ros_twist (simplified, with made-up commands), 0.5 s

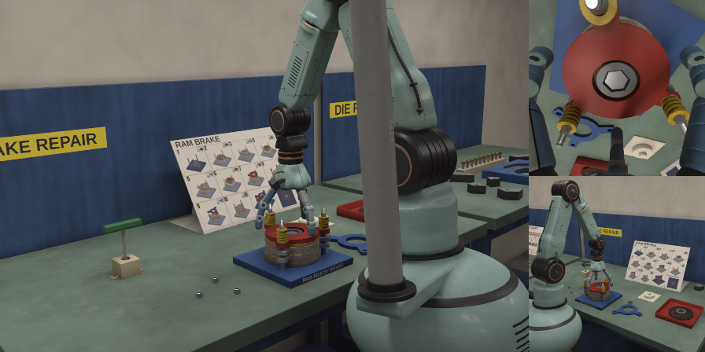R 323 -54 106, -1 1 -100, 96 -27 -1, 142, tips 0 -80 147, 69 40 147, -69 40 147. Base. Camera -452 895 491, 66 -72 -21, -74 -67 -3

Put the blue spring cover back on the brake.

twist: {linear: {x: -0.015, y: -0.067, z: 0.147}, angular: {x: 0.00, y: -0.01, z: 0.04}}
gripper: {position: 0.142}
thumb: {thumb_x: 0.000, thumb_y: 0.000, thumb_z: 0.000}
index: {index_x: 0.000, index_y: 0.000, index_z: 0.000}
middle: {middle_x: 0.000, middle_y: 0.000, middle_z: 0.000}
cmd_vel: {linear: {x: 0.000, y: 0.000}, angular: {z: 0.000}}
